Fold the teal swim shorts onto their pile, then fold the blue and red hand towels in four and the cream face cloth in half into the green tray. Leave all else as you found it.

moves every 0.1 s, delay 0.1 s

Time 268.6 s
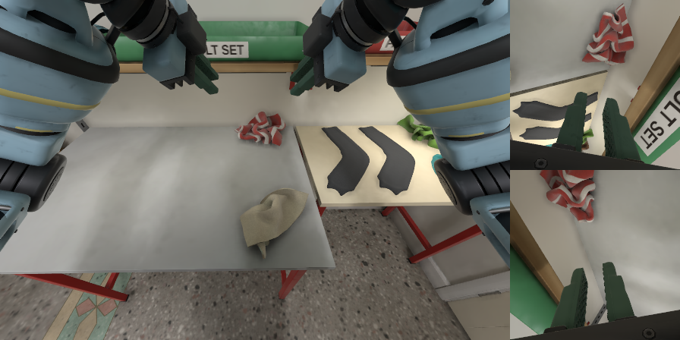C546 R523529340465573558499562421018e590546293 L482529340533574558500438578018e412544293 E500546

hold
R500511501501501499503e507501497 L497511501501499501505e491502497
R500521501502502498506e514503495 L495521501502498502506e484504494
R501526501502502497500e512508495 L495526501502498502500e485509494
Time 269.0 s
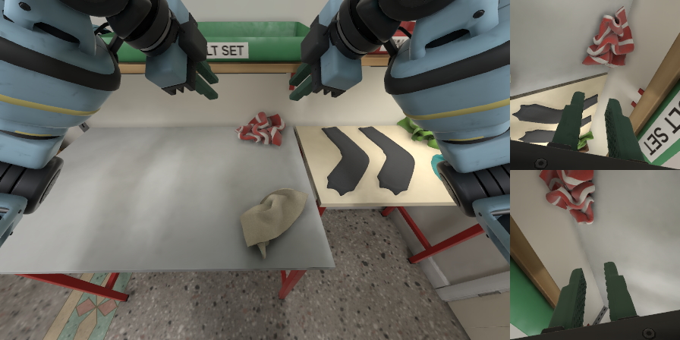C546 R523533340466573559499563422024e592547293 L481532341531574559500437578024e410544292 E500546

R502527501502502496504 L495527501502498502504
R502529502502502496500 L495530502502497503500
R503532503503503496504 L496532503503497503503
R504533504503503497500 L497533504503497503500
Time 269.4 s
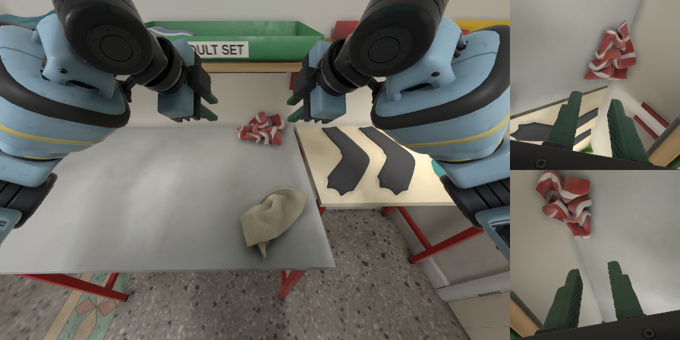C546 R523544341472573563500565424032e596551291 L479544341526573563500435576031e405549289 E500546

R505533505503502497504 L497534505503497503504
R508535507503502497500 L498536509503498503500
R510536510504502497503 L499536514503498503504
R512535513504503498500 L499534517503498503500
